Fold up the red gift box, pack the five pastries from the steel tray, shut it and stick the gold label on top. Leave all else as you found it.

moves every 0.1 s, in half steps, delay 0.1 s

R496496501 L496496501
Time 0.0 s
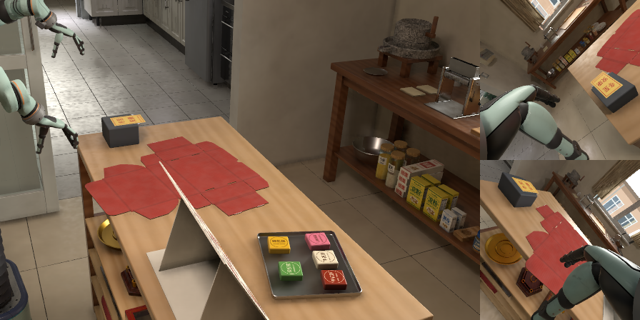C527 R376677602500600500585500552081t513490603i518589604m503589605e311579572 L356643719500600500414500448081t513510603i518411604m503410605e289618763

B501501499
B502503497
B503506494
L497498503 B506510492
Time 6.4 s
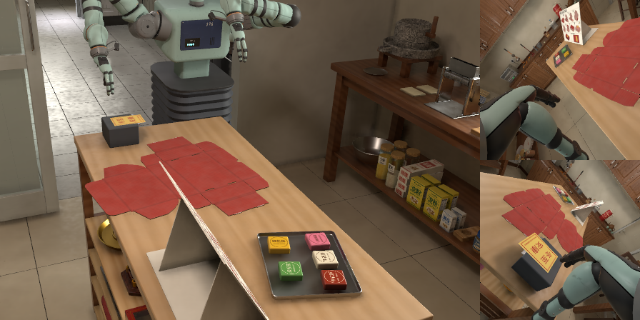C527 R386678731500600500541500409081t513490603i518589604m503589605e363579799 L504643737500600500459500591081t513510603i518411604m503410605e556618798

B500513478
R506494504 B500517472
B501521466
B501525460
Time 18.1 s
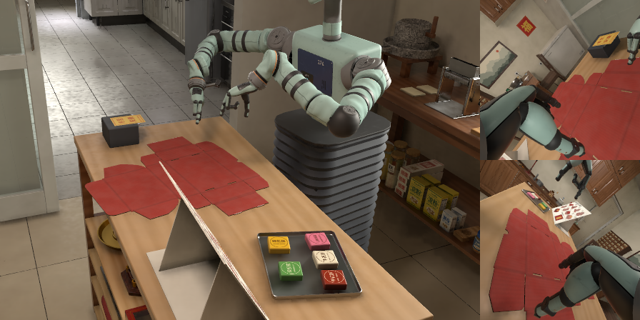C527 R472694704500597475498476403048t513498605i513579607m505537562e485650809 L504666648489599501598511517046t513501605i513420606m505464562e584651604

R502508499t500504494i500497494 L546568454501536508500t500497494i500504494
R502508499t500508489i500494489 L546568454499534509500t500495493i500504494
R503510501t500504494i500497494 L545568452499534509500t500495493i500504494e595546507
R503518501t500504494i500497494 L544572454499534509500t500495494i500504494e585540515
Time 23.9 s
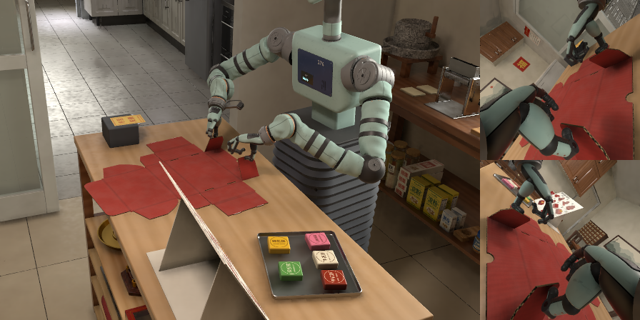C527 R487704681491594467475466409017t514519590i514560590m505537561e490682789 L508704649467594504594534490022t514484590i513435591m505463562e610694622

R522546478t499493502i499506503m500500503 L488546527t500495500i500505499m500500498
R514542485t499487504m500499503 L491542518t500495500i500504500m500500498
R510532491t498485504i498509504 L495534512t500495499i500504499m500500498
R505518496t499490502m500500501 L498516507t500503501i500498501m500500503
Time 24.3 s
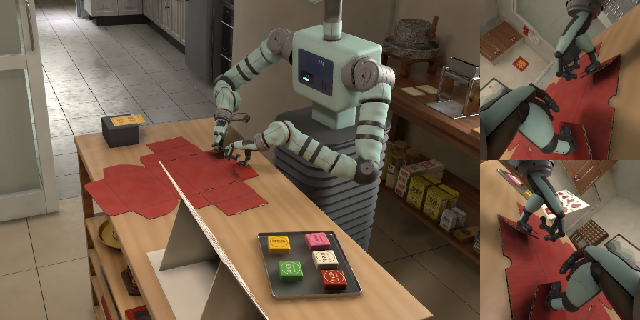C527 R491713676491594467474466410013t514522590i515558590m505536561e495690784 L505714656466594504594534490015t514479590i514440590m505463560e608700629

R502498499t500493501 L501498502t500506501
R498468501501500502500t500494501i500501500 L499466498t500507501m500500503
R490438501503498503500t500493500i499504500 L497434490497502499500t500508501i499497501
R468426500508492506500 L491426473491512497500t500507500i499497500
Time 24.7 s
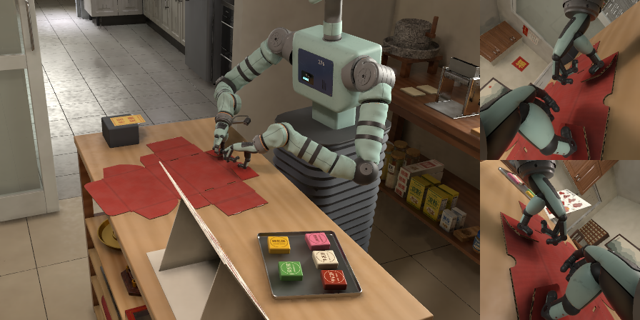C527 R492713675490594467474466410024t513512591i514561592m505536562e495690783 L504713656466594503593534490019t513482590i514439591m505464562e607700629

R445428499512486511500t500500499i500504500 L483432453485522494500t500503500i499497500
R427438501514484512500i500503500 L475442437485526492500t500502500i500496500e463424436
R416450500514486512500i500503500 L471452425485524492500i500496500e466428448
R408470502509492508500t500501500 L469468418488516495500e474444464
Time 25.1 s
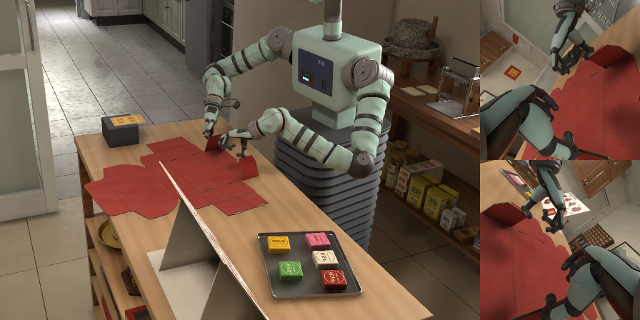C527 R480698675486596474485472405029t513510591i513566592m505536562e483674781 L500699646470596499592528474026t513488591i513435591m505464563e600686616

R404488504503496503500 L466484410495506497500e481462479
R403498504 L466496408497502499500
R401502505 L465502406
R402504502 L467504406
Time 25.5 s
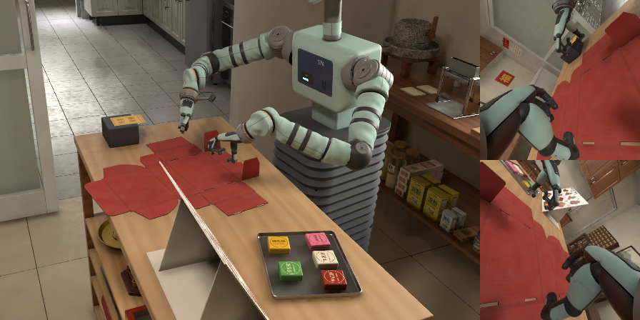C527 R458695675484596478490476403029t513511591i513568592m505536562e479664780 L492695626473596496591524465028t513489591i513432591m505464563e595676610

R404508502 L468508407
R408520501 L465520412
R417536496 L464536421
R434558490 L466558440
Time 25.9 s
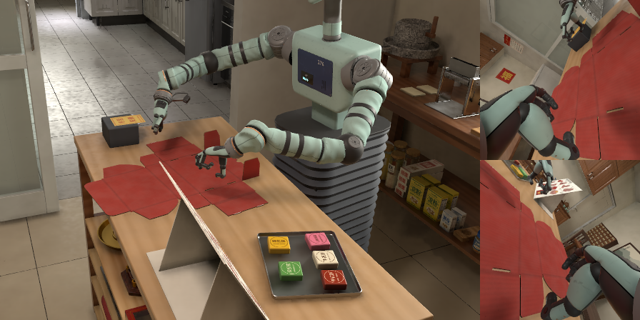C527 R436698675485596477490476403029t513511591i513568592m505536562e477663773 L484698605473596496590524465028t513489591i513432591m505464563e587672611

R456572487 L471570463
R480550492 L484548484
L497516499
hold
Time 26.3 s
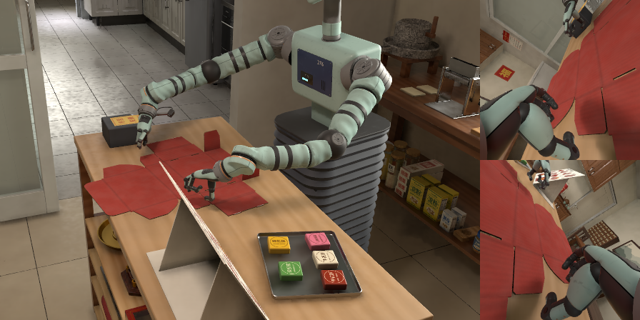C527 R425711673485596477490476404029t513511591i513568592m505536562e480667761 L478711595473596496590524465028t513489591i513432591m505464563e577672616

hold
R504498501
hold
R504500499 L503500501
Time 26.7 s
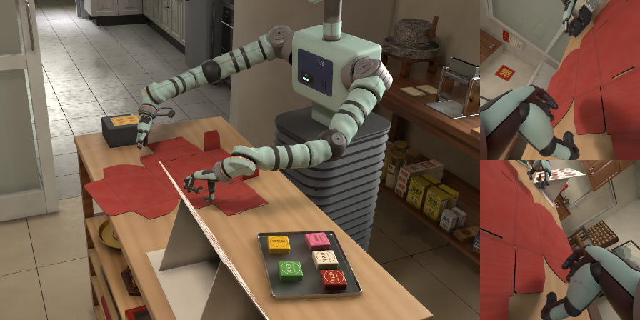C527 R425711673484596477490476404029t513511591i513568592m505536562e480667761 L478711596473596495591524465028t513489591i513432591m505464563e577672616

hold
hold
L503496503
hold
hold
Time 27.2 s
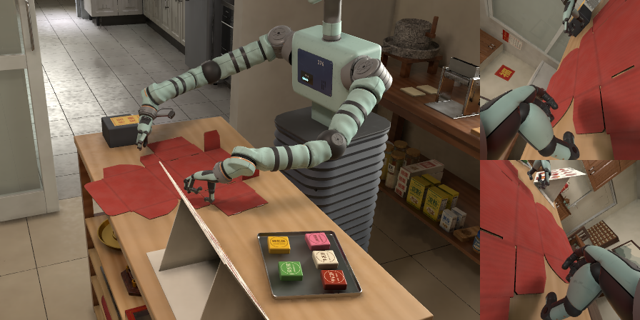C527 R425711673484596477490476404029t513511591i513568592m505536562e480668761 L478711596473596495591524465028t513489591i513432591m505464563e577672616

R501520502 L503520501
R500540500 L501538502
R502534499 L499534503
R505520496 L500522506
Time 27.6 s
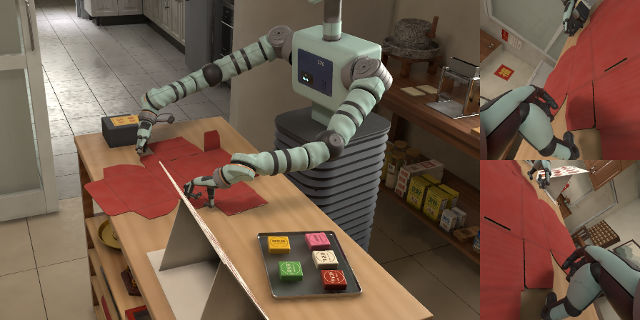C527 R425717673484596477490476404029t513511591i513568592m505536562e481670758 L477717596473596496591524465028t513489591i513432591m505464563e576674618

R508508493 L497510511
R513504489 L495502516
R512504486 L490502516
R510502484t502500500 L490502514t501500500
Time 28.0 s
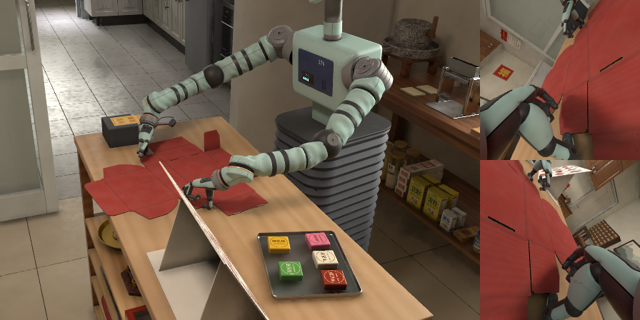C527 R426718671484596478490476403029t511511591i513568592m505536562e482671756 L476719598473596495591524465029t512489591i513432591m505464563e574674620

R508502487 L492502513
R507500489t505502500 L492500509
R506496492498500501500 L494496506
R506490492t507503499 L494488508t505497499
